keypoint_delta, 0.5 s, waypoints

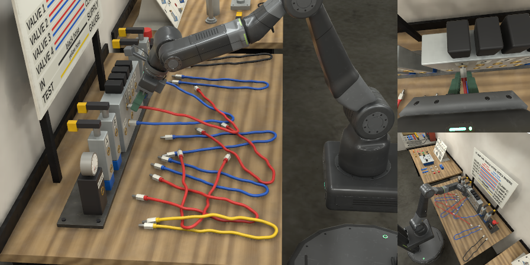R -225 893 1538, -49 87 6, 12 0 99, 15. Base. Camera 1025, -3 54 84, 100 5 0

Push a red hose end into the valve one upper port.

R487499503500500514496500484 B500500500
